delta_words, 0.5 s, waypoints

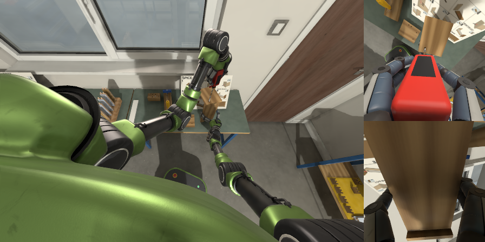R 217 824 528, -33 -2 94, -94 0 -33, 116, tips 0 -69 146, 12 64 147, -12 64 147. L 186 492 522, -3 100 0, 89 2 45, 35, tips 0 25 144, 12 -27 146, -12 -26 146. Base. Camera 955, 0 88 47, 100 0 0

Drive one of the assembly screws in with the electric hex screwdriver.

R right 1 down 1 near 1 tipaway 0 close 15t500539504i500457501m500457501 L right 1 down 24 close 15t500464482i500533487m500533486 B500500500
